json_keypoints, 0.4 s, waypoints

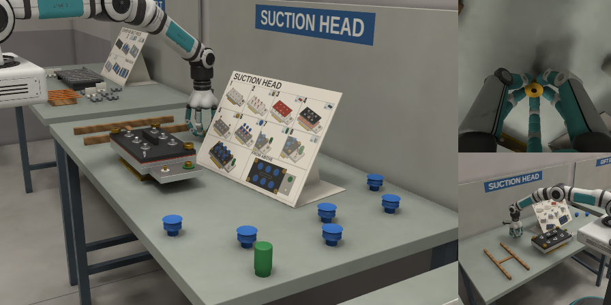R 745 223 31, 1 0 -100, -18 -98 0, 23, tips 0 -20 146, 18 -6 146, 11 16 147, -12 16 146, -20 -6 146. Base. Camera -116 -1279 526, 51 80 -31, 84 -54 0
{"arm": {"points": [744.0, 222.9, 151.3, 748.6, 244.4, 31.4, 740.7, 201.7, 31.3], "thumb": [0.0, -20.3, 146.4], "index": [18.4, -6.3, 146.2], "middle": [11.0, 15.6, 146.5], "ring": [-11.7, 15.9, 146.4], "little": [-20.2, -6.1, 146.0]}, "base": [0.0, 0.0, 0.000]}

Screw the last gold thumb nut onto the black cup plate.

{"arm": {"points": [707.4, 191.2, 201.8, 703.1, 205.2, 81.8, 713.1, 178.1, 81.8], "thumb": [0.0, -7.1, 139.7], "index": [1.6, -0.2, 136.4], "middle": [0.1, -0.1, 136.0], "ring": [0.2, 1.0, 135.6], "little": [-3.1, -1.9, 137.0]}, "base": [0.0, 0.1, 0.000]}
